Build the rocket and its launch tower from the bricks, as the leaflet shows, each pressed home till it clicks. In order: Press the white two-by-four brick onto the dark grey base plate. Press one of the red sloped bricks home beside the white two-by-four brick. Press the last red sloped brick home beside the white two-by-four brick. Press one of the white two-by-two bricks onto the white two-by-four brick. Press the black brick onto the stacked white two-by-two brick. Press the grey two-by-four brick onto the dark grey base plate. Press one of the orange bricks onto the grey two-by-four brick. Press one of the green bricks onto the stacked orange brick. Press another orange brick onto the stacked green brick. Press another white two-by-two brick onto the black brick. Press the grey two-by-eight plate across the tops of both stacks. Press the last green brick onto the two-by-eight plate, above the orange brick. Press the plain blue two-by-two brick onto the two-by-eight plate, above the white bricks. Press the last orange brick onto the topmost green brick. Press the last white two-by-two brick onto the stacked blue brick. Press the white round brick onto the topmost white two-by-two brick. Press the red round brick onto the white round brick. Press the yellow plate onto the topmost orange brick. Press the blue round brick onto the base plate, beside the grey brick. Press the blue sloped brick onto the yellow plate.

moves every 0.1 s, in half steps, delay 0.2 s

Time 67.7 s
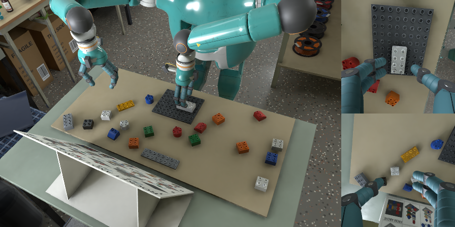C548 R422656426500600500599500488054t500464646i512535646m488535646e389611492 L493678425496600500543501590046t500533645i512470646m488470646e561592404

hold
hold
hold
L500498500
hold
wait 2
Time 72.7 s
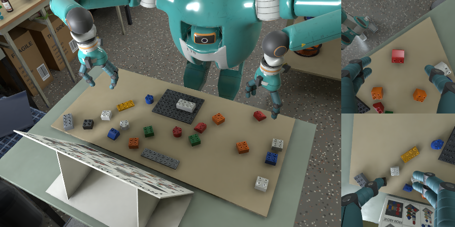C548 R422656426500600500599500488054t500464646i512535646m488535646e389612492 L556675409500600500546500411102t500560646i512441647m488441647e627601425

Lt500507500i500491499m500491499
Lt500504500
hold
hold
L500504500t500496499i500504500m500505500
L500508500t500497501i500503501m500503501
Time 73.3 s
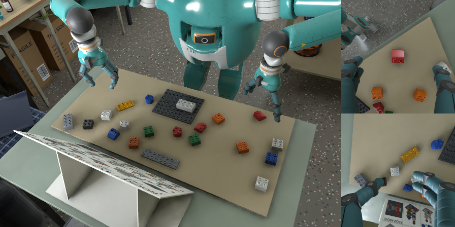C548 R422656426500600500599500488054t500464646i512535646m488535646e389612492 L556675409500600500546500411126t500575646i512427646m488426646e627601425

L500512500t500493502i500506502m500506502
L500512500t500495500i500506500m500506500
L500514502t500491499i500511500m500511500
L500514502t500493498i500509499m500509499
L500516500t500493499i500509499m500510499
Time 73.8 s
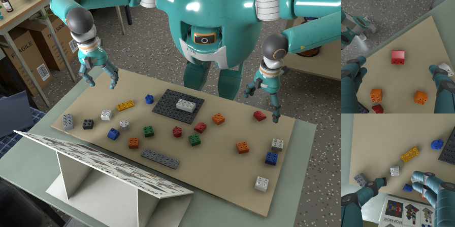C548 R422656426500600500599500488054t500464646i512535646m488535646e389612492 L556678409500600500546500411116t500567647i512434648m488434648e627602424

L500516498t500493499i500510499m500510499
L500514500t500493500i500511500m500511500
L500512500t500493500i500512500m500512500
L500510500t500493500i500512500m500513500
Lt500492500i500512500m500512500
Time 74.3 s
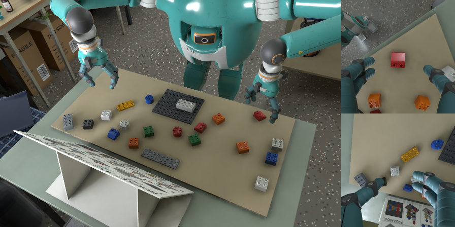C548 R422656426500600500599500488054t500464646i512535646m488535646e389612492 L556682409501600500546500411089t500556646i512450647m488450647e626603423

L502502500t500492500i500512500m500512500
Lt500491500i500512500m500512500
L500500500t500491500i500505500m500505500
Lt500491500i500505500m500505500
Lt500489500
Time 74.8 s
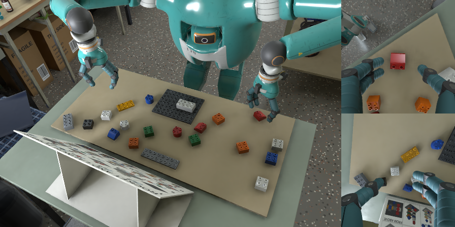C548 R422656426500600500599500488054t500464646i512535646m488535646e389612492 L556683409500600500546500411060t500544646i512467647m488467647e626603423

Lt500499500m500502500
Lt500495499i500506499m500506499
Lt500498500i500501500m500501500
L502502500502504498500t500493499i500503499m500503499
L502502500503508496500t500497500i500498500m500498500
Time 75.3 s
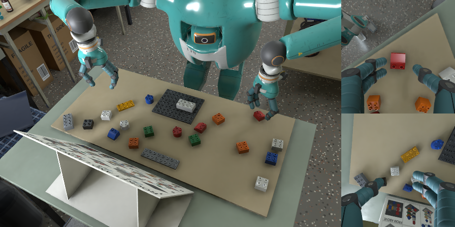C548 R422656426500600500599500488054t500464646i512535646m488535646e389612492 L556683409500600500546500411046t500535645i512472646m488472646e626603423

L502504502505512491500t500497500i500501500m500501500
L502506502507514489500i500498501m500498501
L502506500508514487500
L502506500510516487500e471494477
L504506500510516487500i500499500
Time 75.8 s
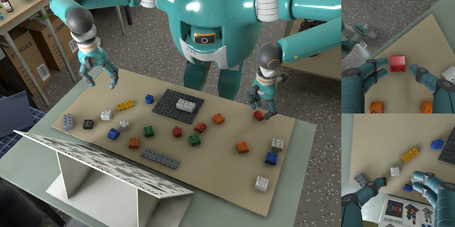C548 R422656426500600500599500488054t500464646i512535646m488535646e389612492 L557684410508600505537501407041t500530645i512472647m488472647e623603420

L502506500508516487500
L500508500508516487500
L500508500507514489500
L500510500503508494500
L500512500502502498500
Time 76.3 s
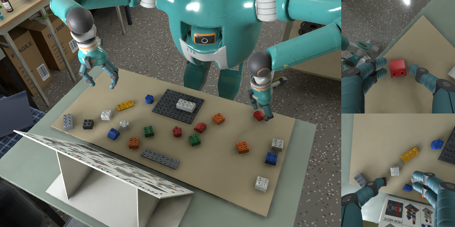C548 R422656426500600500599500488054t500464646i512535646m488535646e389612492 L557686410521597511523506403042t500530645i512471647m488471647e615603414

L500510500
L500508500
hold
hold
hold
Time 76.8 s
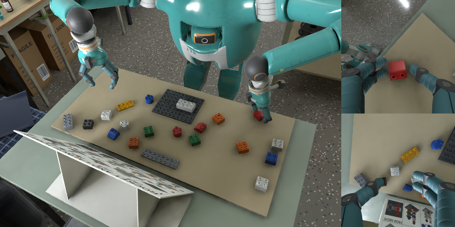C548 R422656426500600500599500488054t500464646i512535646m488535646e389612492 L557688410523597512521507402042t500530645i512471647m488471647e613604412

L496500500t500498500i500502500m500502500
L494500499t500495499i500505499m500505499
Lt500499500i500501500m500501500
Lt500496499i500504499m500504499
Lt500499500i500501500m500501500
Lt500498500i500502500m500502500
Lt500499501i500502501m500502501
Lt500497500i500504500m500504500
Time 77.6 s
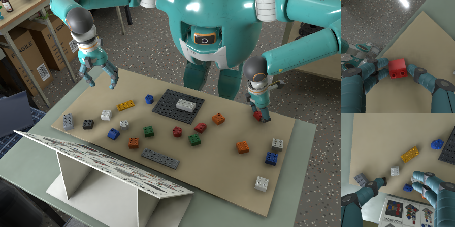C548 R422656426500600500599500488054t500464646i512535646m488535646e389612492 L557689410523597512521507402033t500525645i512475647m488476647e612604411

Lt500496500i500505500m500505500
Lt500496500i500505500m500506500
Lt500496500i500505500m500505500
Lt500496500
Lt500498499m500503499
Lt500494498i500504498m500506498
Lt500499500i500501500m500502500
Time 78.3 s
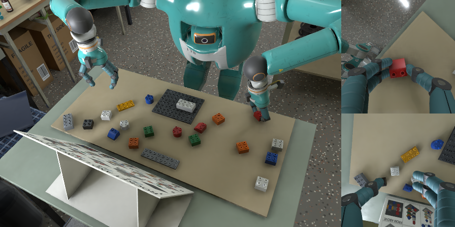C548 R422656426500600500599500488054t500464646i512535646m488535646e389612492 L556688410523597512521507403023t500521645i512482647m488480647e612604412

Lt500496499i500503499m500504499
Lt500493498i500504499m500506498
Lt500491497i500505498m500508497
Li500504499
L500502500
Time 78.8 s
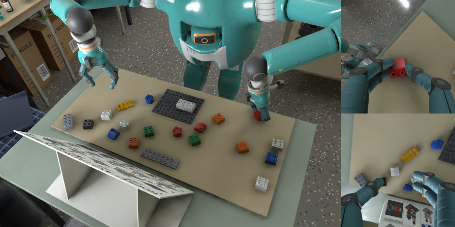C548 R422656426500600500599500488054t500464646i512535646m488535646e389612492 L557688410523597512521507403019t500520645i512485646m488481646e612604412

L500500500m500508498
L500496500
L500494498
L500490500i500501500
L500488500
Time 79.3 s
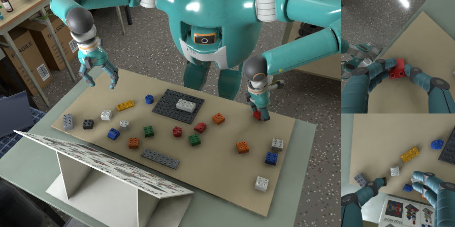C548 R422656426500600500599500488054t500464646i512535646m488535646e389612492 L557688410523597512521507403015t500517644i512489645m488481646e612604412

L500488500
L500490500t500495499
Lm500508498
Li500499500
hold
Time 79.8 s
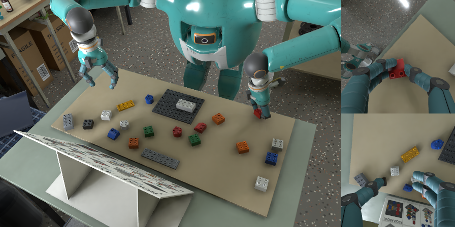C548 R422656426500600500599500488054t500464646i512535646m488535646e389612492 L557685410523597512521507403014t500517644i512490645m488481646e613603412

Lt500497499i500499501m500507499
L494498503500498500500t500498500i500498501m500506499
L485496506
L475496509500494500500t500499500i500498501m500505499
L467496512500490500500m500504499
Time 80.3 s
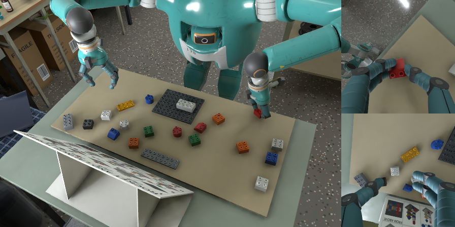C548 R422656426500600500599500488054t500464646i512535646m488535646e389612492 L556685410523597512522507403016t500517645i512488645m488481647e612603412

L460496517500486502500t500499499i500498500m500503499
L454498518500484502500t500500499i500498500e462494483
L454500518502484500500
L454500518502484500500t500499500
L454500516500484502500t500495499i500501500m500504499
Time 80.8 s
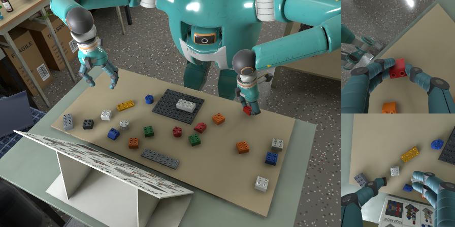C548 R422656426500600500599500488054t500464646i512535646m488535646e389612492 L548684413521597514530507405018t500519645i512486646m488481647e605602408

L454500518500484502500t500493498i500503499m500505498
L454500518500484502500
L454500518502484502500t500495498
L454500518502484502500t500497499e459494491
L454500518500484502500i500500501m500506499
